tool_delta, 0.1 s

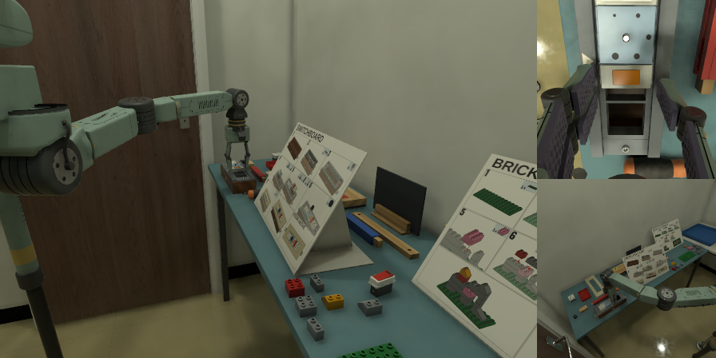R -120 341 1199, -2 100 6, 95 0 31, 54. Base. Camera 1184, 0 32 95, 100 1 0

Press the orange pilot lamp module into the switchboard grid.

R499500506500493500500 B500500500
